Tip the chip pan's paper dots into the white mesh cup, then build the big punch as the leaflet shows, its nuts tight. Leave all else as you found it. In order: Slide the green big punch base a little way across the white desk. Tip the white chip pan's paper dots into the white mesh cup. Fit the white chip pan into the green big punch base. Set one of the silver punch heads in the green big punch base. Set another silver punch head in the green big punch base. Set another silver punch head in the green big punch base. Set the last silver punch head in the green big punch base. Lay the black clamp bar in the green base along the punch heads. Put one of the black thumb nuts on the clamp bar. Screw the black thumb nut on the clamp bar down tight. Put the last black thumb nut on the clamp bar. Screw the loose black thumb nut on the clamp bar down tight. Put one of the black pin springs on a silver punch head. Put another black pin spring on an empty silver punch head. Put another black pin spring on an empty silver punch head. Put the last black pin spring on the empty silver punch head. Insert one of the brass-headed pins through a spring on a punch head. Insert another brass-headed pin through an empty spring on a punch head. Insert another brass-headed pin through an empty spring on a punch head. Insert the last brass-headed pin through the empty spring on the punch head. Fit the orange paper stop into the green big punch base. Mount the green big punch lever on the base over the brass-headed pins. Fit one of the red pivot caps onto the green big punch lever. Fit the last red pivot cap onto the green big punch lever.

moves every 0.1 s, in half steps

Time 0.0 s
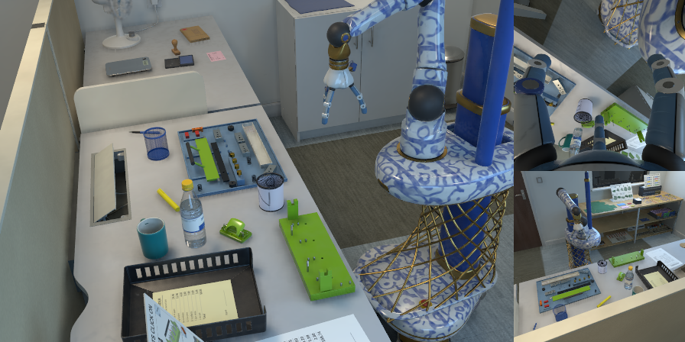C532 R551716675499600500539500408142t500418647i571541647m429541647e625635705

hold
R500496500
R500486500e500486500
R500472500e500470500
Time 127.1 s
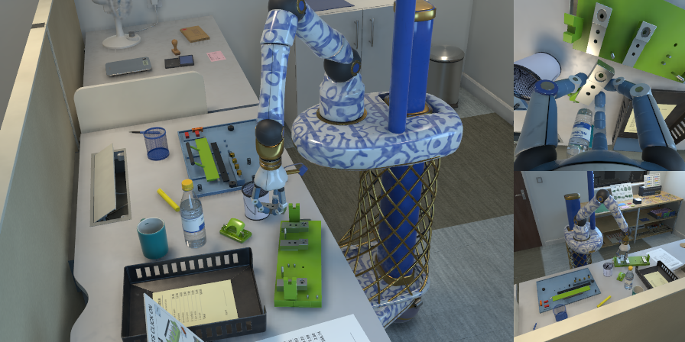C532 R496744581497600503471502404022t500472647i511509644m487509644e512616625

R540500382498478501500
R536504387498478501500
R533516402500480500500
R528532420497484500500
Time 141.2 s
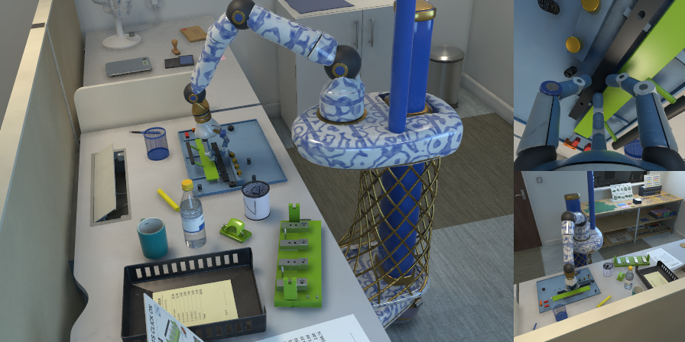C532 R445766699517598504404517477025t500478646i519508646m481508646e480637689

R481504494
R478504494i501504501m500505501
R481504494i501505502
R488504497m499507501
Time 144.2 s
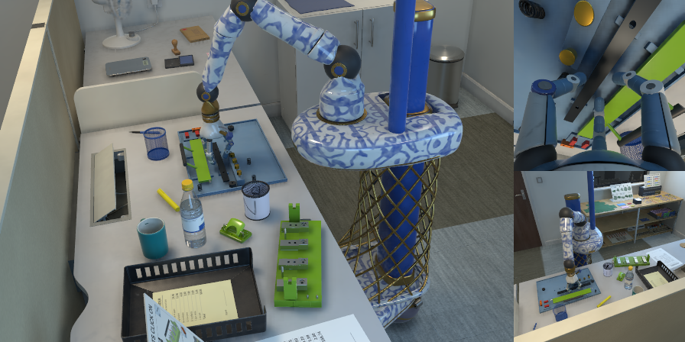C532 R446767696500600500403500476045t500469646i526515647m473515647e484632691

R500512500
hold
hold
hold
Rt500505500i495497500m505497500
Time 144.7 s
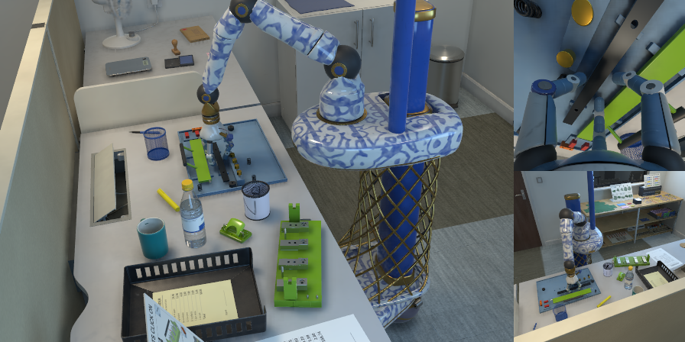C532 R446768696500600500403500476044t500470646i526515647m473515647e483633691

hold
Rt500505500m505497500
Rt500500501i495497500m505497500
Rt500499500i495497500m505497500
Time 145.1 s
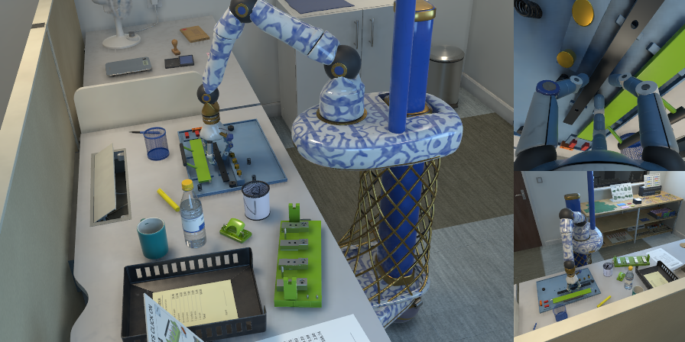C532 R446768697500600500403500476033t500473647i520512647m480511647e483633691

Ri495497500m505497500
Ri495497500m505497500
Ri495497500m505497500
Ri495497500m505497500
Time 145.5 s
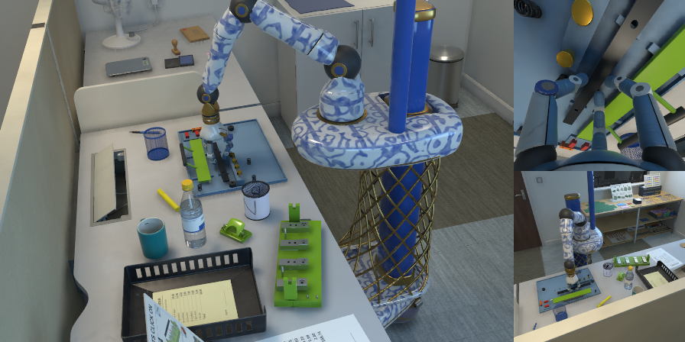C532 R446768696500600500403500476025t500472647i515509647m485508647e483633691

Ri495497500m506497500
Ri495497499m506497499
Ri494496499m506496499
Ri494496499m501499499
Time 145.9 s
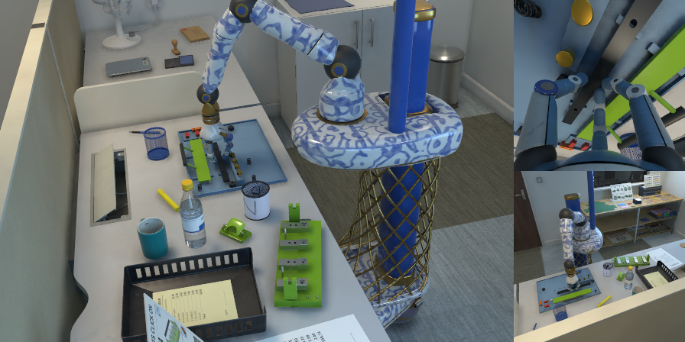C532 R446768696500600500403500476018t500472647i510506647m491506647e483633691

hold
Ri495496499
Rt500508497i492494494m509494495
Rt500521491i477485482m524485483
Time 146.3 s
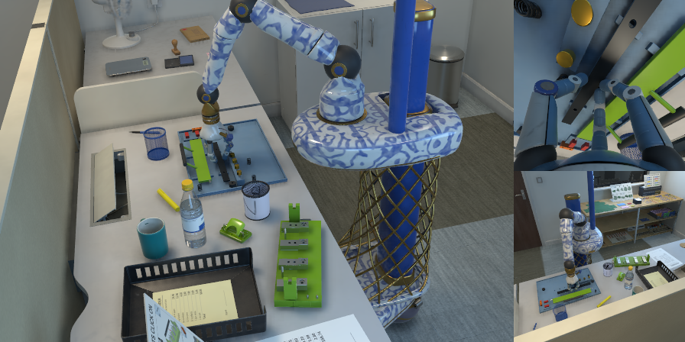C532 R446768696500600500403500476012t500473646i505505646m493505645e483633691

Rt500531484i468479467m534480469
Rt500525488i473483475m528483476
hold
Ri472483474m528484475
Rt500522488i472483473
Rt500523488i471482472m529483473
Rt500524487i470482471m530483472
Ri470482470m530482471
R501498502t500525486i469481469m531482470
R501488502t500526486i468481468m532481469
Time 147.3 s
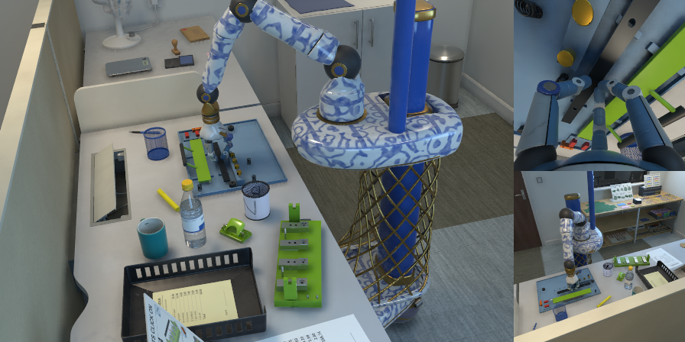C532 R446768696500600500403501476006t500478644i504503645m495503645e484633691

R500472500t500527485i468481467m532481468
R499458498t500528484i467480465m533481467
R500462500
hold
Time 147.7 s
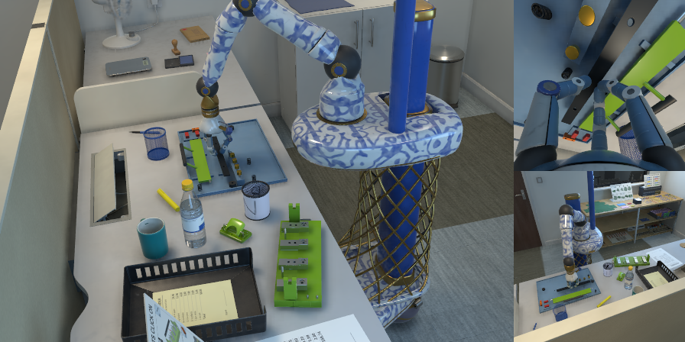C532 R446761697500600500403500476006t500478645i504503645m495503644e487628691

hold
hold
hold
R500478500
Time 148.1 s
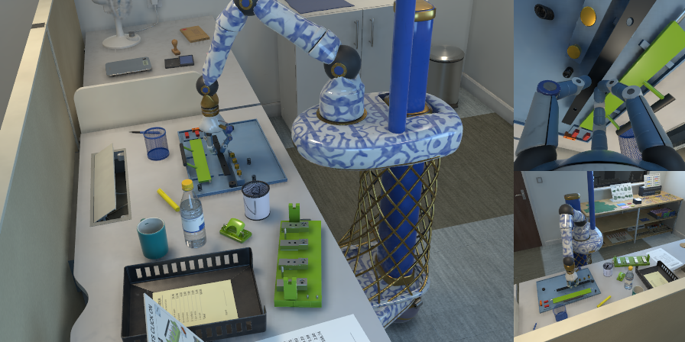C532 R446761697500600500403500476006t500478645i505503645m495503644e487628691

R499458498
R502430496
R505414486
R516426461500502500500
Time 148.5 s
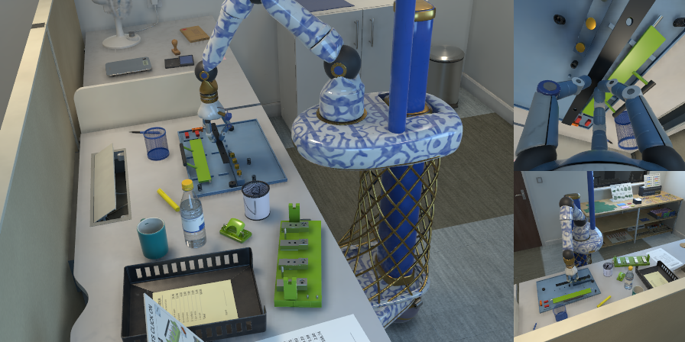C532 R447745695500600500403500476006t500478645i505503645m495503644e494618689

R527450431500506500500
R536476407499508498500
R543492389499508498500
R545498385500506500500
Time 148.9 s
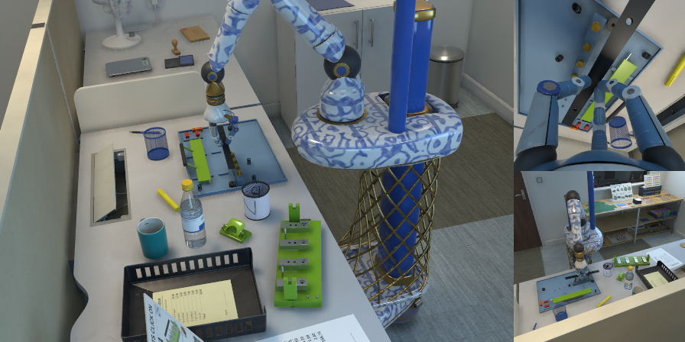C532 R454741677500600500402500480006t500477645i505503645m495503644e499611677

R546498383500508500500
R547498384500508500500
R545498385497508500500
R545498385497508500500
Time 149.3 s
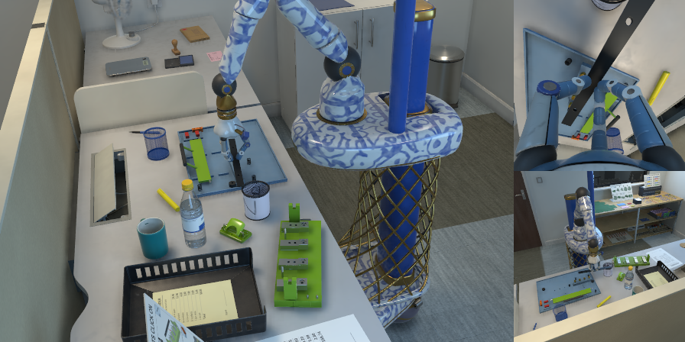C532 R465741649499600500401499487006t500477645i505503645m495503644e503607662

R546498387499508498500
R545498385500506500500
R545498385500506500500
R544498384498508501500
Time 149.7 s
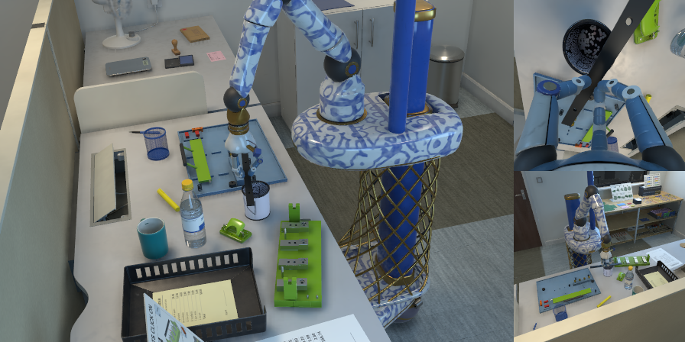C532 R475741624499600500400499492006t500477645i505503645m495503644e508607646

R545498385498508501500
R545498385497508500500
R544498384497508500500
R545498385500508500500
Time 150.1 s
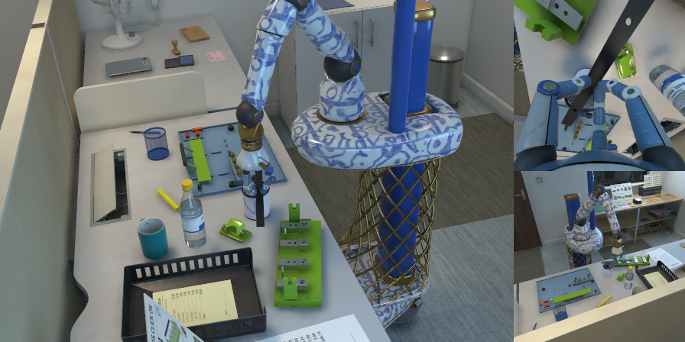C532 R483741602498600499400498498006t500477645i505503645m495503644e515609632

R547498384500506500500
R546498383498506501500
R544498387498508501500
R543502392498508501500
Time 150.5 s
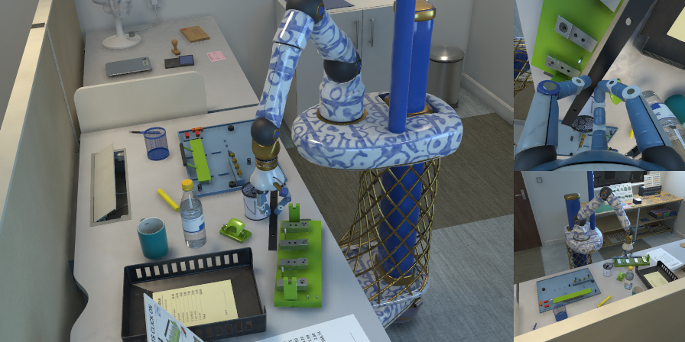C532 R494741574498600500400498504006t500477645i505503645m495503644e523614618

R538512403498506501500
R527530431498504501500
R515546462
R504546485
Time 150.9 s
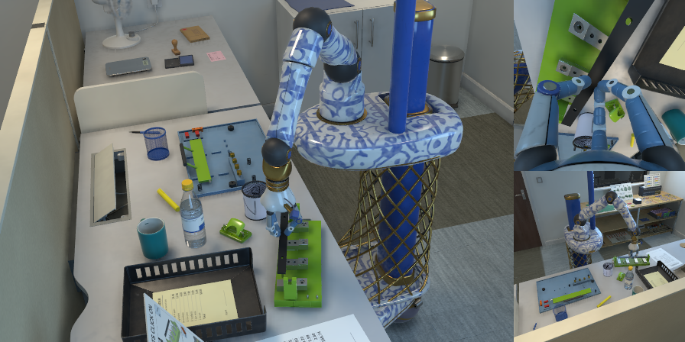C532 R499749562498600500400498507006t500477645i505503645m495503644e527623608

R500534497497500500500
R498516501
R500504503
hold
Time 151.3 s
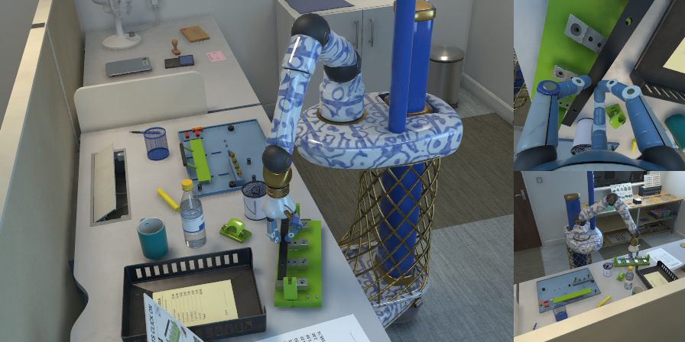C532 R499753561498600499400498507006t500477645i505503645m495503644e526626606

hold
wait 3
R499502498497502500500
R498506497494502502500
R499510498
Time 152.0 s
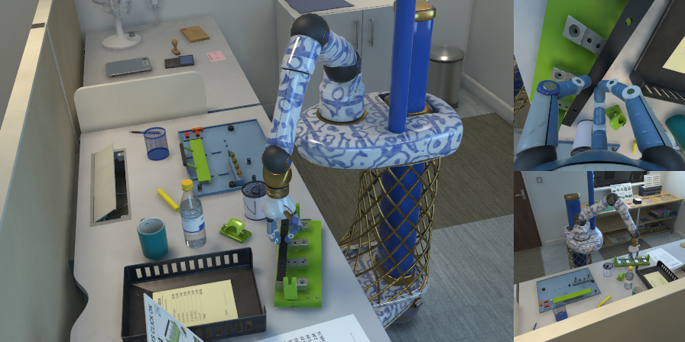C532 R499754561497600497400497508006t500477645i505503645m495503644e525626606

R499510498
R500506500
R498504501
R501502504
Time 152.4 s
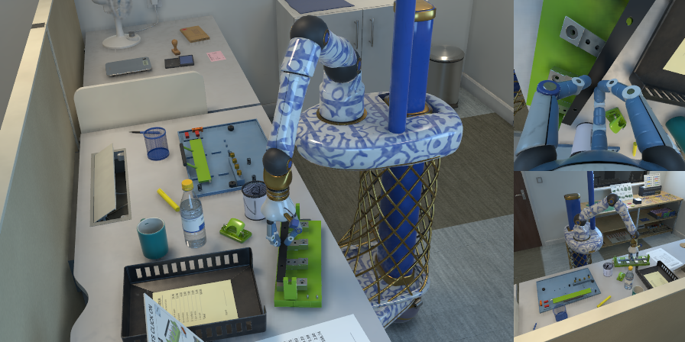C532 R499755561497600496400497508006t500477645i505503645m495503644e525627606

R500502507
R501504504
R501506502
R500506500
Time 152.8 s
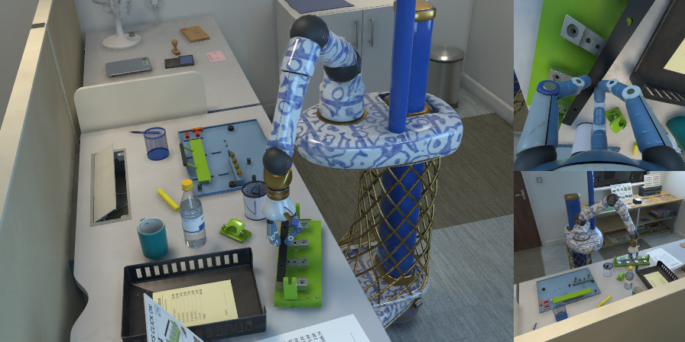C532 R499755561497600496400497508006t500478645i505503645m495503644e525627606

hold
hold
R500502503
R500498503
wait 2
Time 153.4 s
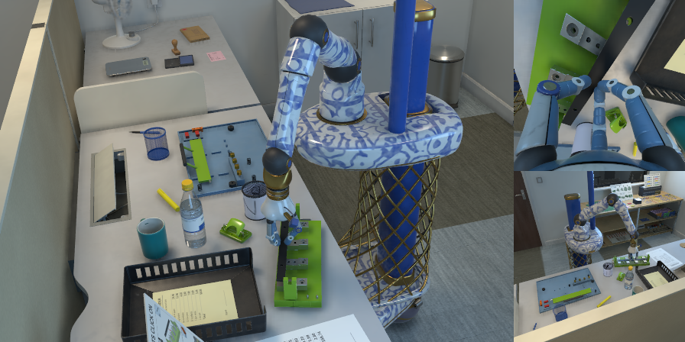C532 R499755561497600496400497508006t500477645i505503645m495503644e525627606

R501500502
R500500503
R500500503
hold
hold
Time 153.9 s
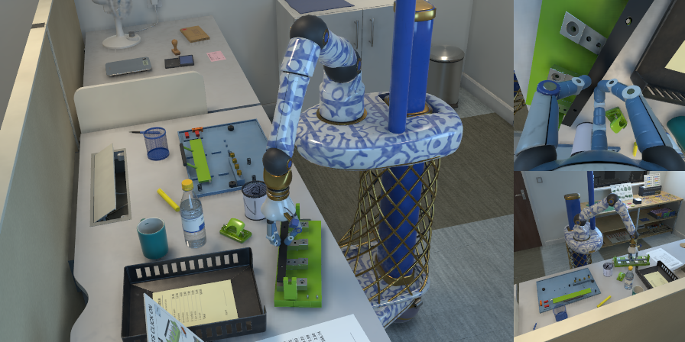C532 R499756562497600496400497508006t500477645i505503645m495503644e525627606

R500500500
R500506500
R500512500
R500514500
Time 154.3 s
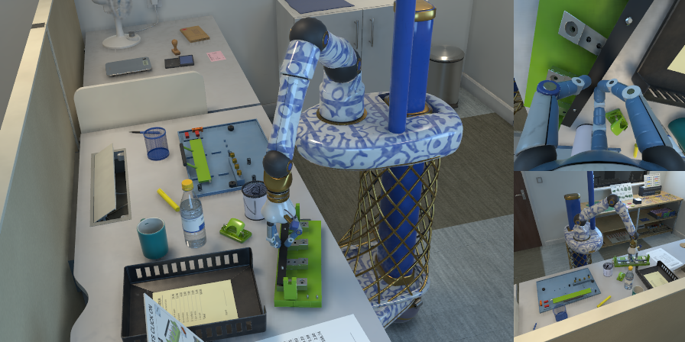C532 R499758562497600496400497508006t500477645i505503645m495503644e524628605

R500514500
R498514501
hold
hold
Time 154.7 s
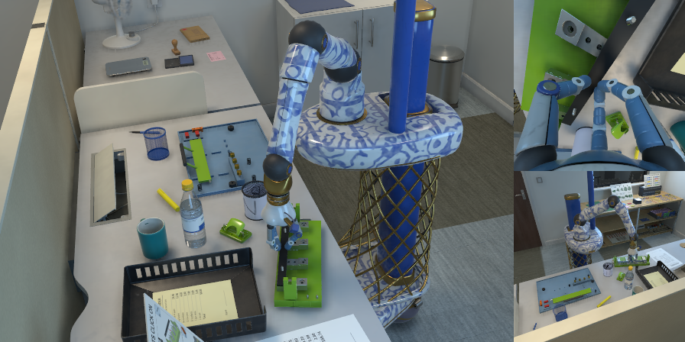C532 R499760562497600496400497508006t500477645i505503645m495503644e524630604

R500502500
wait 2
Rt500525486i471483471m529483472
Rt500513494i488493488m511493489
Rt500498500i512507499m488507500
Rt500493502i521512502m479512503
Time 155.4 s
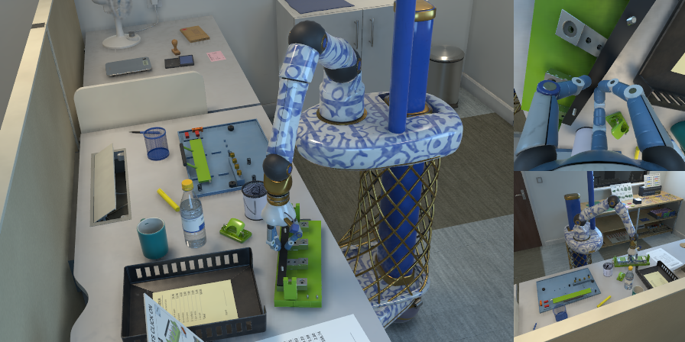C532 R499760562497600496400497508008t500478645i506504643m494504643e523630604

R497502500t500491502
Rt500490503
Rt500490503
Rt500491503m498501500
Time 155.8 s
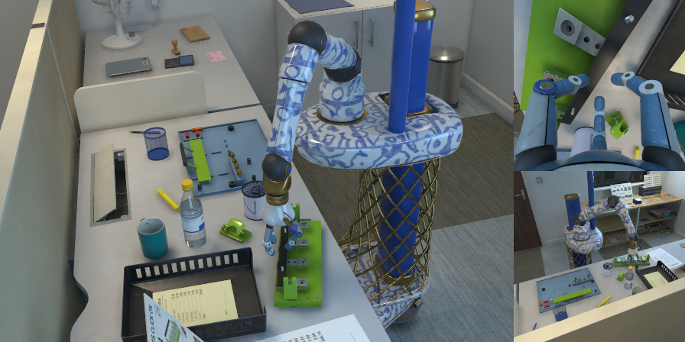C532 R498760562497600496400497508040t500473645i525515647m475515647e523630604

R503500500t500491503
R500492500t500499500
R500478500t500504499
R500466500
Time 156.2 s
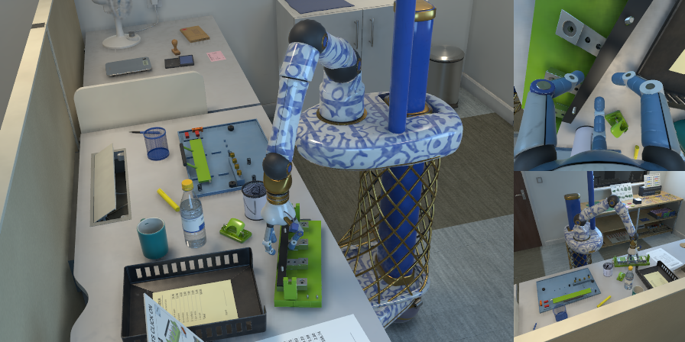C532 R498758562497600496400497508045t500467647i525515647m474515647e524629605

R501468502
hold
hold
hold
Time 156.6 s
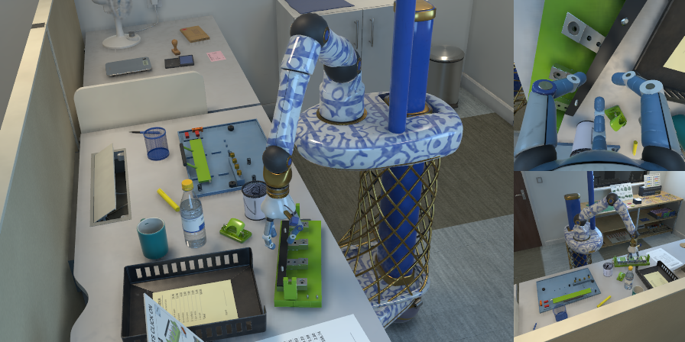C532 R499754562497600496400497508044t500469647i525515647m474515647e525626606

hold
R497484510500502500500t500503500i499499500m502499500
R494468522500504500500t500507498i493496498m507495498
R490452544500508500500t500503500i498499500m502499500
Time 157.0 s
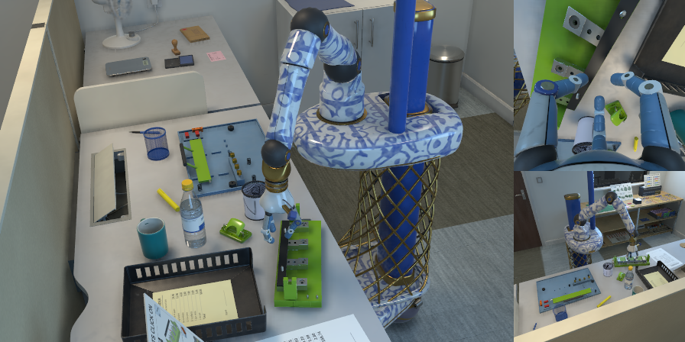C532 R498750565497600496401497510035t500474646i522513646m478513646e525623609

R486448569502512499500t500504500i496498500m503498500
R481460593502518499500t500507498i492495497m508495497
R477480608502522499500t500501500i499499500m501499500
R476492619502522499500t500506498i493496497m508496497
